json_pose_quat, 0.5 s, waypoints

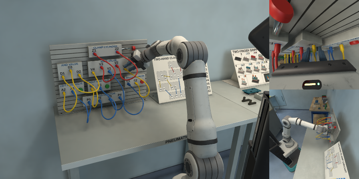R 481 -517 252, 80 -19 -58, -59 -43 -68, 27. Base. Camera 149 679 606, 22 -90 -37, -97 -24 0
{"arm": {"position": [0.481, -0.517, 0.252], "rotation": [0.168, -0.729, 0.506, -0.429], "gripper": 0.027}, "base": [0.000, 0.000, 0.000]}

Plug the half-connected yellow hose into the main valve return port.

{"arm": {"position": [0.380, -0.431, 0.266], "rotation": [0.046, -0.755, 0.525, -0.391]}}
